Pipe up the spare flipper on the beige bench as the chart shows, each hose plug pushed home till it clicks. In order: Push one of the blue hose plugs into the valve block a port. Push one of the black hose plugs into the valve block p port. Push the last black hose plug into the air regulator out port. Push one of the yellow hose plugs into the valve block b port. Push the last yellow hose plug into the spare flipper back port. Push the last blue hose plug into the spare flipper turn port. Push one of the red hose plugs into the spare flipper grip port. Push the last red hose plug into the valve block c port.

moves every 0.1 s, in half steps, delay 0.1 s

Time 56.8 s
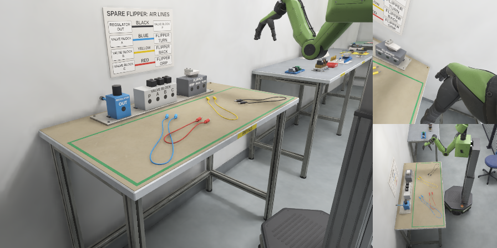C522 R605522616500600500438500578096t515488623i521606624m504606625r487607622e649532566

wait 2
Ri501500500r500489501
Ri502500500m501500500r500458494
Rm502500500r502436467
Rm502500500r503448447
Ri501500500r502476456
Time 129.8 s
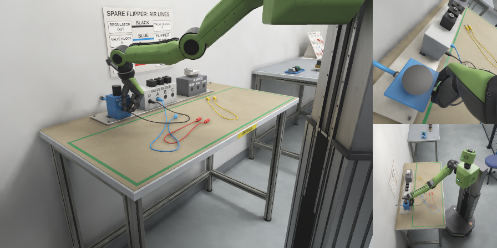C522 R438585511466591475565542563006t510536623i526557626m504556626r490543556e506519486

R482498509
R484498511
R486498511502500504500
R492498506
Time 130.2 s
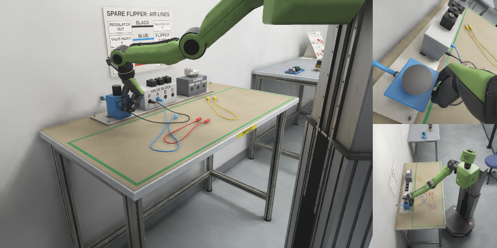C522 R438585511466591475565542563006t510536623i526557626m504555626r490543556e506519486

R498498502
R504500496502498502500
R510500494
R510502494
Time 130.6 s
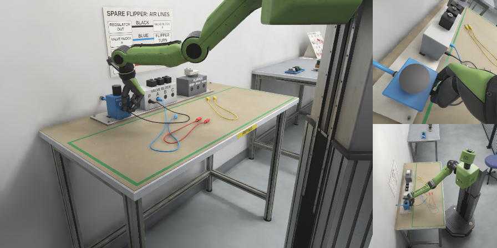C522 R438585511465591476565542564006t512535623i527557626m504555626r490543556e509521485

R508502494500500498500
hold
hold
R506500496t505525490i494485494m501487493r500500501
Rt504512496i496494497m501496496r500499504
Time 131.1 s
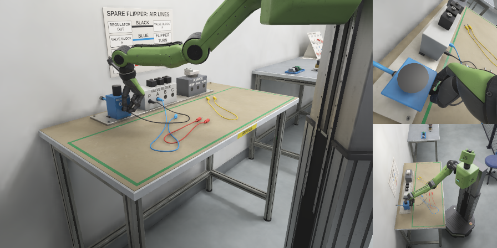C522 R438585511465591476565542564006t513535624i527557626m504555626r490543556e510522485

R508498496t503497500i497506499m501508499r500500507
R508496498t502491501i499511500m501512500r500498509
R510486504502500498500t501490501i500510499m501513500
R516472509504500498500i499506500m501507501
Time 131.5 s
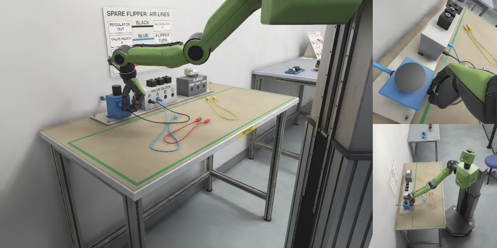C522 R440584510466591477565541564019t515530624i524564626m506563625r490541564e511523485

R539458516504502492500t500497500m500502500
R561450525507504486500t499500500i499500500
R572462537514500491500t500501500i500499500
R576482547518496501500
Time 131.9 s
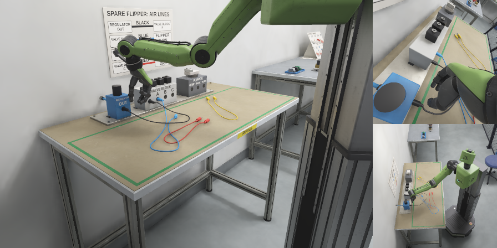C522 R448576514470594481568535564028t515525624i523568626m506568626r490540566e517526489

R579496556522496501500
R579502564522498497500
R577506569520500491500
R573510571517504487500
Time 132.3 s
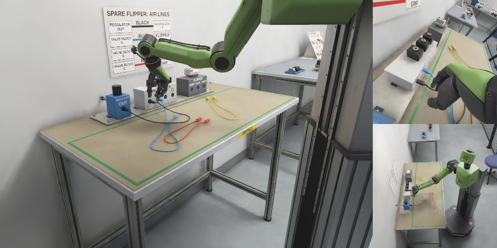C522 R465574527471596494567524570027t515526625i524567625m506568625r490540566e534531498

R567516575513510481500
R560518577509516480500
R539518564505518484500
R518516547502516490500
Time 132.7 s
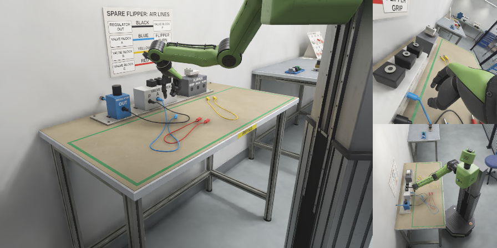C522 R480578543483598506573509567026t515526625i524567625m506568625r490541566e541529506

R507510524500510494500
R504502508
hold
hold
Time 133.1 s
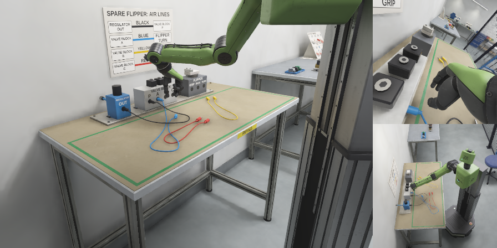C522 R483580550489599507579505561026t515526625i524567625m506568625r490541566e538527508

B500500499
B503500490
B509500475
B514500460
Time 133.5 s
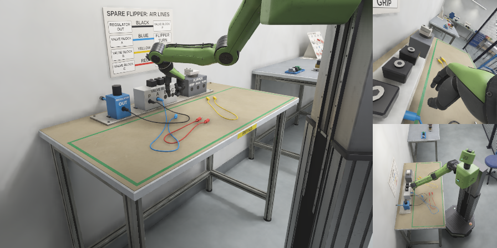C522 R484580551489599507580505560026t515526625i524567625m506568625r490541566e539527508

R498502502 B518499451
B521499445
B522499446
B519500451
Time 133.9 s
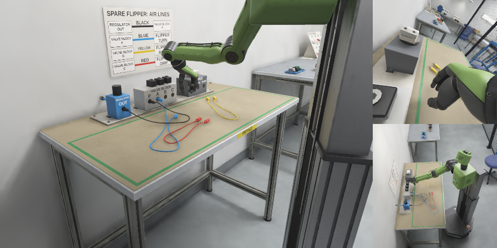C522 R502580568490599509590505544026t515526625i524567625m506568625r490541566e547527515

B515500460
B510500472
B504500487
R500498498
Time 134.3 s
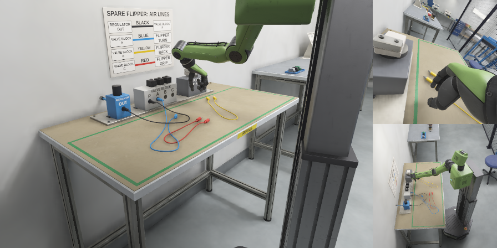C522 R513580576491599510594505535026t515526625i524567625m506568625r490541566e553527519

hold
hold
hold
hold
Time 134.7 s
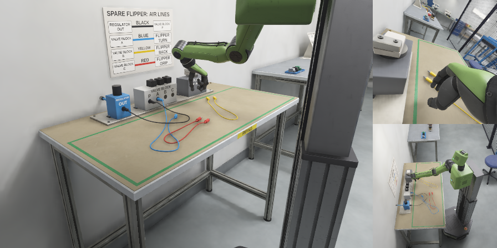C522 R513580576491599510594505534026t515526625i524567625m506568625r490541566e553527519

hold
hold
hold
hold
R520504507502502496500
